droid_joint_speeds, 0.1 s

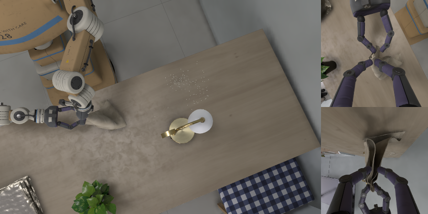R joints 81 16 -94 82 -13 -1 -12, 520 102 876, 33 87 -37, -93 36 0, 12, tips 0 -15 146, 0 14 146. L joints 117 9 -112 53 -72 38 113, 534 133 933, 8 -29 -95, -88 43 -20, 2, tips 0 7 147, 0 -11 147. Torso joints 382. Camera 772 382 1937, -16 6 -99, 36 93 0

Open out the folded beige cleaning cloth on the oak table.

[-0.03, -0.14, -0.01, -0.18, 0.02, 0.03, -0.03, 0.90, 0.000, 0.000, 0.000, 0.000, 0.000, 0.000, 0.00, 0.00, 0.00, 0.00, 0.00, 0.00, 0.00, 1.00, 0.000, 0.000, 0.000, 0.000, 0.000, 0.000, 0.000]
